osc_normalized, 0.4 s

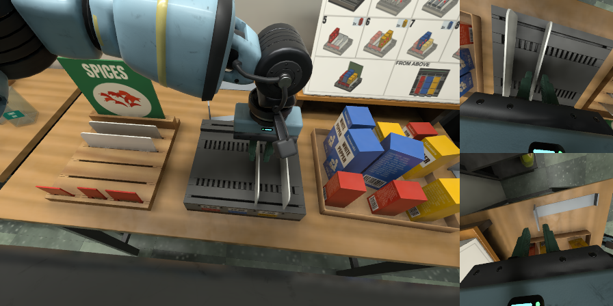R 511 -577 952, 0 0 -100, -100 2 0, 26. L 442 -38 927, -1 0 -100, 1 100 0, 20. Base. Camera 196 6 1273, 58 5 -81, 8 -100 0

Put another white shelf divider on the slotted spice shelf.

[0.000, 0.000, 0.000, 0.000, 0.000, 0.000, 0.52, -0.001, -0.001, 0.144, 0.000, 0.000, 0.000, 0.64, 0.000, 0.000, 0.000]
